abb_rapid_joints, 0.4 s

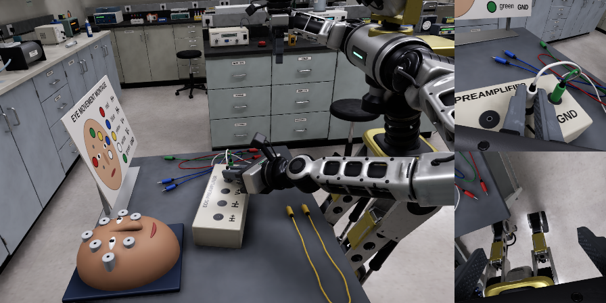R joints 102 37 -63 118 -64 114 -92, 315 -130 277, 0 0 -100, 0 -100 0, 110. L joints 16 82 -43 122 -165 2 54, 455 238 81, 75 -57 -34, -61 -79 0, 11. Torso joints 404. Base. Camera 407 880 487, 7 -88 -48, -100 -5 -5
T_ROB_R: MoveAbsJ [102.1,37.3,-63.2,117.5,-63.6,114.3,-91.6], vmax, fine, tool0;
T_ROB_R: g_MoveTo 110.0;
T_ROB_L: MoveAbsJ [15.7,82.4,-43.1,122.0,-165.1,2.1,53.8], vmax, fine, tool0;
T_ROB_L: g_MoveTo 11.2;
Set_torso [404.2];
Set_base [0.0,0.0,0.0];

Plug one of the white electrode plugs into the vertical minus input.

T_ROB_R: MoveAbsJ [102.0,37.2,-63.4,117.1,-63.9,114.4,-91.9], vmax, fine, tool0;
T_ROB_L: MoveAbsJ [10.8,79.3,-40.5,119.6,-165.0,1.2,50.4], vmax, fine, tool0;
T_ROB_L: g_MoveTo 0.5;
